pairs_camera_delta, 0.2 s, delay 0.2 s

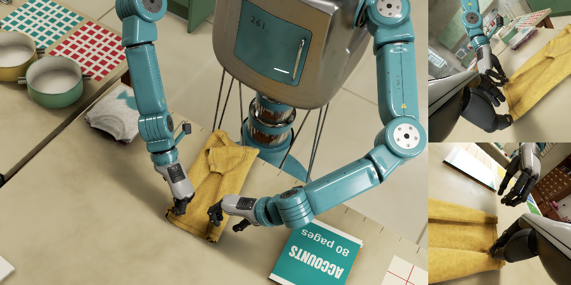R -83 155 1615, -8 65 76, 50 68 -53, 0, tips 12 43 125, 20 45 123, 2 51 126. L 33 189 1548, -25 56 79, 89 46 -4, 28, tips 15 -25 124, 21 -68 125, 4 -68 125. Base. Camera 2166, 9 -63 -77

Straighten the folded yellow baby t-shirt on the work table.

R: position x=-1 y=+16 z=+4 rotation rx=-0.8 ry=+6.7 rz=+7.8 thumb thumb_x=+7 thumb_y=+28 thumb_z=-12 index index_x=-1 index_y=-14 index_z=-7 middle middle_x=+3 middle_y=-10 middle_z=-5 | L: position x=+0 y=+0 z=+0 thumb thumb_x=+0 thumb_y=+0 thumb_z=+0 index index_x=+0 index_y=+1 index_z=+0
